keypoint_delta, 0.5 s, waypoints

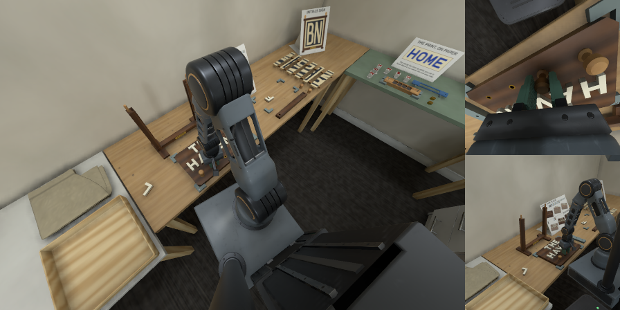R -95 691 356, 0 100 0, -91 0 -42, 25. Base. Head -31 60. Camera 1497, 0 87 50, 100 0 0

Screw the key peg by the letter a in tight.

R500500500480500480520500520 B500500500
